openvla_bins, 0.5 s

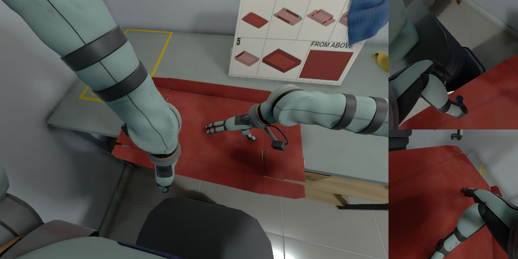R 122 22 491, 6 46 89, -97 -18 16, 81, tips 13 -32 89, 22 118 85, 4 125 90. L -67 110 413, 6 12 99, 2 -99 12, 27, tips 13 -12 91, 13 -67 91, 3 -36 52. Base. Head 12 48. Camera 1238, -5 -46 -89

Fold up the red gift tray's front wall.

128 128 129 128 128 128 254 128 128 128 128 128 128 128 128 128 138 141 155 156 142 151 85 128 128 128 128 128 128 128 128 128 128 128 128 128 128
